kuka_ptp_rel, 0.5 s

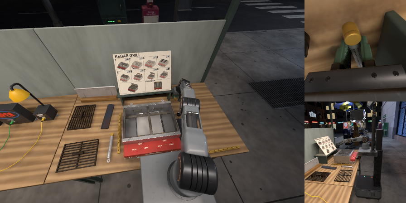R joints 18 89 27 18 58 -27, 701 -155 21, 21 21 -96, -2 98 20, 21. Torso joints 579. Base. Head -8 50. Camera 16 155 802, 64 -9 -77, -14 -99 0

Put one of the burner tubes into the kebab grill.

PTP_REL {A1 0.57, A2 -6.83, A3 10.35, A4 0.81, A5 -3.19, A6 -1.91}
GRIP(0.0)
